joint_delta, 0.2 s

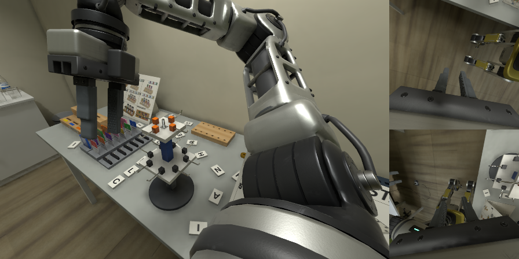R joints 136 59 -104 113 -41 89 43, 321 -174 1140, -10 37 -92, 23 -89 -38, 36. L joints 123 47 -96 119 121 -85 -15, 341 124 1076, 1 -17 -98, -100 -5 0, 26. Torso joints 377. Base. Head -58 33. Camera 87 -76 1271, 45 -71 -54, -85 -53 0

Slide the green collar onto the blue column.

R477523506473500486455508 L500499500500500500500500 B500500500
